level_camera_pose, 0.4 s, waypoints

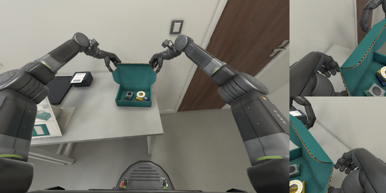R 55 352 540, -34 92 -21, -54 -1 84, 43, tips 15 18 124, 21 76 125, 4 77 125, -12 78 121, -27 80 109. L -182 351 545, 33 92 -22, -58 1 -82, 45, tips 15 -17 124, 21 -76 125, 4 -77 125, -12 -78 122, -28 -80 109. Base. Camera 1384, 0 75 67, 100 0 0
R514588385466592479446499584043t500500500i500500500m500500500r500500500l500500500 L455588386533592478442501418045t500500500i500500500m500500500r500500500l500500500 B500500500

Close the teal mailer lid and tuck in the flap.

R511588381466592482446496584047t500497500i500502500m500501501 L457588382533592481442504418046t501501500i500499500
